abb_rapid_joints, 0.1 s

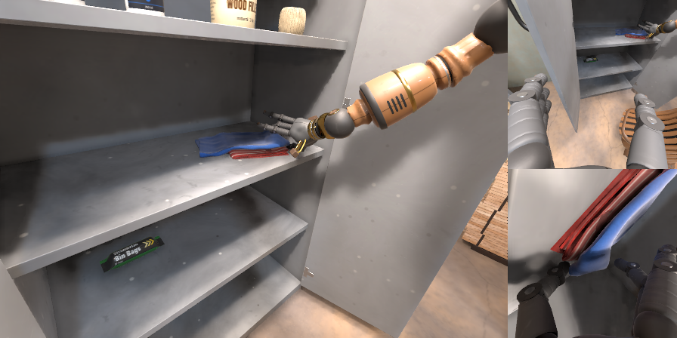R joints -20 28 70 -60 -35 74, 361 -638 802, 54 -69 -47, 75 15 64, 68, tips 0 -44 145, 23 98 133, 0 42 146, -23 102 130. L joints -25 49 91 125 -56 -14, 404 341 968, 42 -80 -42, -89 -46 -1, 126, tips 0 76 145, 23 -74 147, 0 -74 147, -23 -74 147. Torso joints 937. Camera 435 137 1074, 2 -89 -46, -100 -5 7
T_ROB_R: MoveAbsJ [-20.4,28.2,69.7,-60.4,-34.6,73.8], vmax, fine, tool0;
T_ROB_R: g_MoveTo 67.9;
T_ROB_R: Set_thumb [0.0,-43.8,144.8];
T_ROB_R: Set_index [23.0,97.9,133.3];
T_ROB_R: Set_middle [0.0,41.8,146.2];
T_ROB_R: Set_ring [-23.0,101.8,130.0];
T_ROB_L: MoveAbsJ [-24.7,49.3,90.7,125.0,-55.5,-14.3], vmax, fine, tool0;
T_ROB_L: g_MoveTo 126.1;
T_ROB_L: Set_thumb [0.0,75.8,144.9];
T_ROB_L: Set_index [23.0,-74.1,146.5];
T_ROB_L: Set_middle [0.0,-74.1,146.5];
T_ROB_L: Set_ring [-23.0,-74.1,146.5];
Set_torso [936.6];

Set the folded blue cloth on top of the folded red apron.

T_ROB_R: MoveAbsJ [-19.3,27.9,68.9,-60.2,-34.3,73.0], vmax, fine, tool0;
T_ROB_R: g_MoveTo 68.3;
T_ROB_R: Set_thumb [0.0,-43.7,144.8];
T_ROB_R: Set_index [23.0,102.5,128.6];
T_ROB_R: Set_middle [0.0,42.2,146.2];
T_ROB_R: Set_ring [-23.0,103.3,129.3];
T_ROB_L: MoveAbsJ [-24.7,49.3,90.7,124.9,-55.6,-14.2], vmax, fine, tool0;
